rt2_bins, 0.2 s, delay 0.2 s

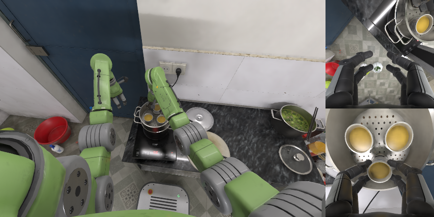R 555 101 999, 1 1 -100, 4 100 1, 33, tips 19 -25 146, 18 25 146, -18 25 146, -18 -24 146. L 523 308 1061, -5 -6 -100, -69 -72 8, 31, tips 18 24 147, 18 -24 147, -18 -23 146, -18 24 147. Base. Camera 106 11 1672, 55 7 -83, 12 -99 0

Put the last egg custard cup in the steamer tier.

0 128 128 124 128 128 128 218 128 128 128 128 128 128 128 128 128 128 128 128 128 128 128 128 128 128 191 128 128 128 128 128 128 128 128 128 128 128 128 128 128 128
